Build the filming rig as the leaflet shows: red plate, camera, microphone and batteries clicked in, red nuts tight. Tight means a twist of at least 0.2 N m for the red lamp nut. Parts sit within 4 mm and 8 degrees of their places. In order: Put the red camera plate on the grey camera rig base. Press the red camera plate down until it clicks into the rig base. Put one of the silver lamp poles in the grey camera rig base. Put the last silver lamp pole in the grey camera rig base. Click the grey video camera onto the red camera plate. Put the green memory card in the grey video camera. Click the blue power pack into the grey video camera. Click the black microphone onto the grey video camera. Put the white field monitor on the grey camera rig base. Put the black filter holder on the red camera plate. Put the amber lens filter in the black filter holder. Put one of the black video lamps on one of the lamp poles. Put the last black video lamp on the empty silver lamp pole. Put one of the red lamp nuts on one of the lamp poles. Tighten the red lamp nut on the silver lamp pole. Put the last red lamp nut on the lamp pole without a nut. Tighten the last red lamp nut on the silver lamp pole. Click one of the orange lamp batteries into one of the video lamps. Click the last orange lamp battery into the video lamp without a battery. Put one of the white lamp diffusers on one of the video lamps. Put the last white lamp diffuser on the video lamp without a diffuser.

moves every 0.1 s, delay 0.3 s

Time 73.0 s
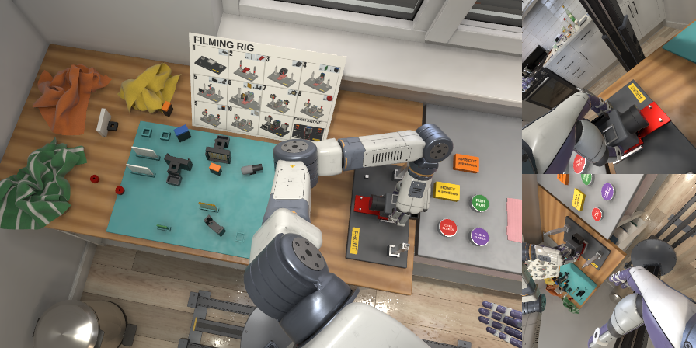C572 R625718247405496532504597524096t515488623i521606624m504606625r487607622l472604602e660682144 L591762315501600501517499599052t515489624i524422626m507422626r490457556l478458551e520709324

hold
hold
L499500500499501500500
L499499500498501500500
hold
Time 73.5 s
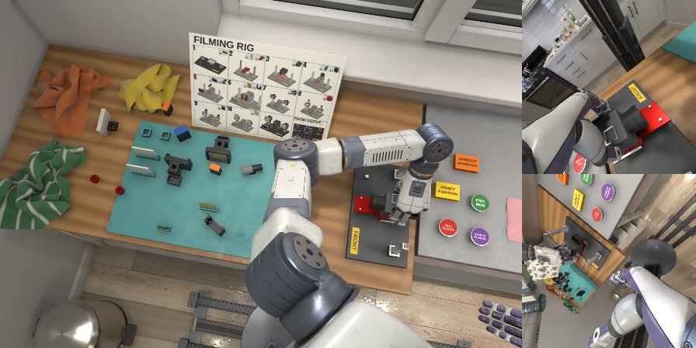C572 R626719247405496532504597524096t515488623i521606624m504606625r487607622l472604602e660682144 L591761315501600500517500599052t515489624i524422626m507422626r490457556l478458551e520709324

hold
hold
L499499499499500500500
L499499499499499499500
hold
hold
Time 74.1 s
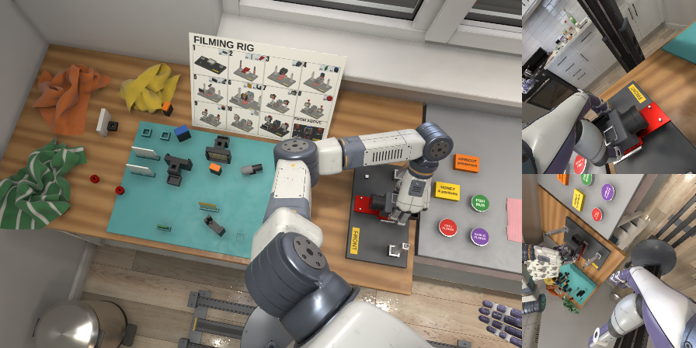C572 R626719247405496532504597524096t515488623i521606624m504606625r487607622l472604602e660682144 L591761315501600499517501598052t515489624i524422626m507422626r490457556l478458551e520709324

L500499499499500500500
L500502499
L500504499t503473496m499515496
L500506499
L500507499
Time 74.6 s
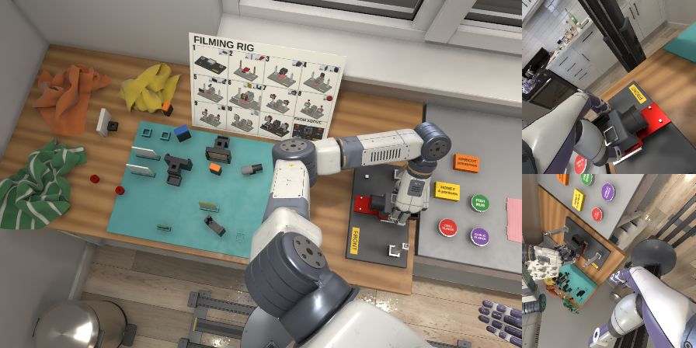C572 R626719248405496532504597524096t515488623i521606624m504606625r487607622l472604602e660682144 L590761315502600498516502599052t515489624i524422626m507422626r490457556l478458551e519709324

hold
L500505500
hold
hold
hold
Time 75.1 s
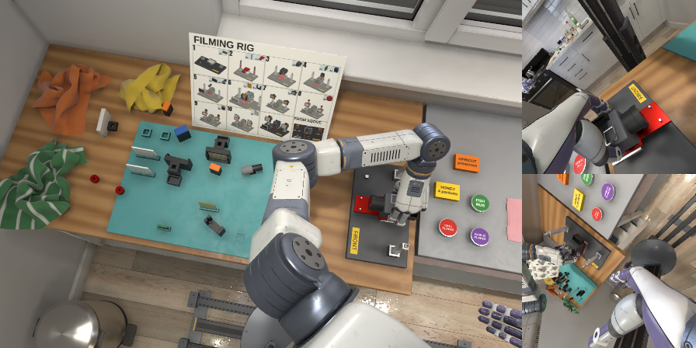C572 R625719247405496532504597524096t515488623i521606624m504606625r487607622l472604602e660682144 L590762315502600498517502599052t516490624i524422625m506423626r490457556l478458551e519709324

Le501505495
Le503512488
Le504518482
Le506520479
Le507519478
Le507516480
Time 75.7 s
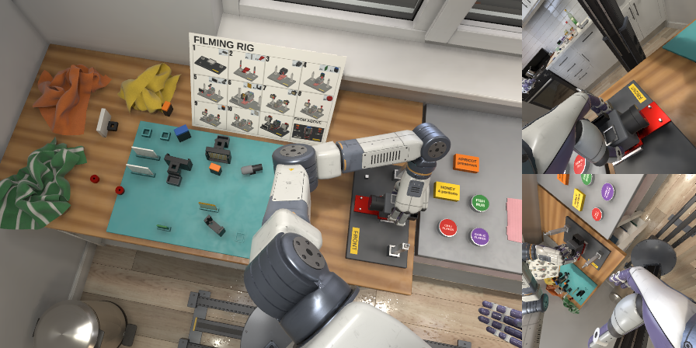C572 R625719247405496532504597524096t515488623i521606624m504606625r487607622l472604602e660682144 L590762315502600498517502599052t516490624i524422625m506423626r490457556l478458551e520711322

hold
hold
hold
L500503500t501483498i499508499m500508498
L500501500500500500500t500497500i500501500m500502500e498497504
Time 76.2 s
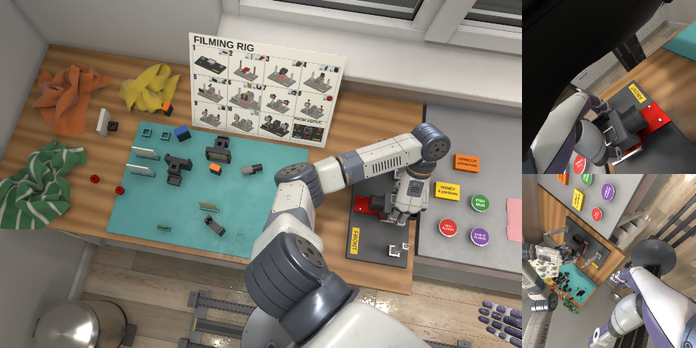C572 R625719247405496532504597524096t515488623i521606624m504606625r487607622l472604602e660682144 L590762315502600498517502599052t516490624i524422625m506423626r490457556l478458551e522719314

L500500500t500502500i500498500m500498500e497495506
L500498500t500503500i500496500m500496500e497494508
L500492500t500507500i500491500m500490500r500501501l500501501e497492510
L500485500t499508500i500490500m500489500r500503503e496488514
L500477500t499504500i500493500m500493500r500502506l501502505e496485517
L497474500500499500500t500499500r500501504l501501503e492484518
L483476499500494500500t500497500r500500503l501501506e475486516
